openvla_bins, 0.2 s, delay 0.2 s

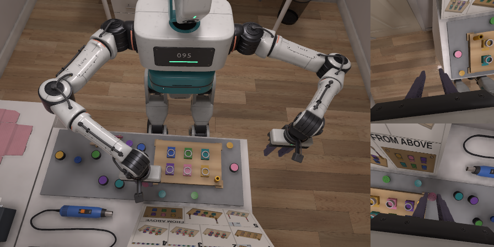R -148 222 893, -4 44 90, -100 -7 -1, 28. L 339 112 917, -5 43 90, -100 -6 -2, 45. Base. Camera 989, 5 -43 -90

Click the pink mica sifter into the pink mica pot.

170 115 136 128 128 128 36 128 128 128 128 128 128 88 128 128 128
